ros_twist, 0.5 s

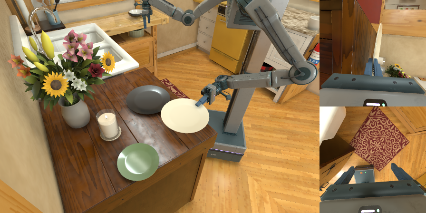R 725 -239 1084, 0 0 -100, 0 -100 0, 110. L 240 539 974, 57 79 -22, 13 18 98, 4. Camera 277 1290 1646, 16 -71 -68, -98 -22 -1

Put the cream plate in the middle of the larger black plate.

right_twist: {linear: {x: 0.000, y: 0.000, z: 0.000}, angular: {x: 0.00, y: 0.00, z: 0.00}}
right_gripper: {position: 0.110}
left_twist: {linear: {x: 0.200, y: -0.079, z: 0.019}, angular: {x: -0.03, y: 0.05, z: -0.67}}
left_gripper: {position: 0.000}
